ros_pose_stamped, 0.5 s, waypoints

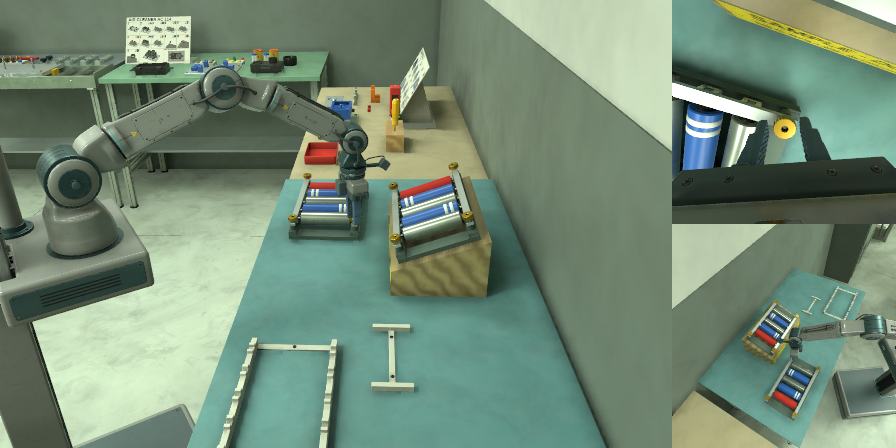R 724 -85 915, 0 0 -100, -21 -98 0, 36. Base. Camera -36 -1312 1637, 44 77 -46, 86 -51 -3
pose: {position: {x: 0.7238, y: -0.0850, z: 0.9150}, orientation: {x: -0.994, y: 0.105, z: -0.001, w: 0.001}}
gripper: {position: 0.0358}
base: {forward: 0.0000, left: 0.0000, turn_left: 0.000}

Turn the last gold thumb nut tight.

pose: {position: {x: 0.7232, y: -0.0846, z: 0.9157}, orientation: {x: -0.880, y: -0.476, z: -0.001, w: 0.001}}
